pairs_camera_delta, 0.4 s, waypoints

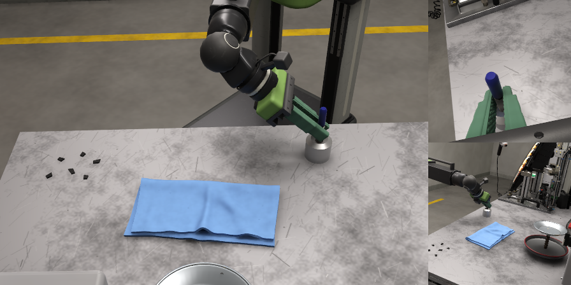R 209 -24 1026, 78 54 32, -18 67 -72, 13. Camera 756, -4 -73 -68

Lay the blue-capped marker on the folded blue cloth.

position x=-4 y=-72 z=-66 grip=-3
